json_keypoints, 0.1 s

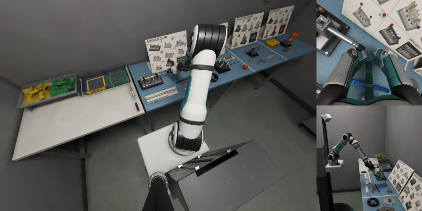R 663 -264 91, 67 1 -75, -23 -95 -22, 19, tips 0 -16 147, 17 -6 147, 11 16 147, -10 13 147, -16 -5 147. Base. Camera 3 159 783, 46 -20 -87, -39 -92 0
{"arm": {"points": [583.2, -265.2, 180.5, 667.6, -246.0, 95.1, 658.6, -282.7, 86.8], "thumb": [0.0, -16.4, 146.8], "index": [17.3, -5.7, 146.7], "middle": [11.3, 15.9, 146.5], "ring": [-9.8, 13.0, 147.2], "little": [-16.4, -5.1, 147.1]}, "base": [0.0, 0.0, 0.000]}

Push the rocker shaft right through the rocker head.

{"arm": {"points": [592.7, -274.9, 167.3, 676.1, -261.5, 80.8, 669.4, -288.7, 74.9], "thumb": [0.0, -11.7, 146.9], "index": [12.3, -3.7, 146.8], "middle": [8.3, 11.9, 146.5], "ring": [-5.8, 8.0, 147.2], "little": [-10.4, -3.1, 147.1]}, "base": [0.1, 0.1, 0.000]}
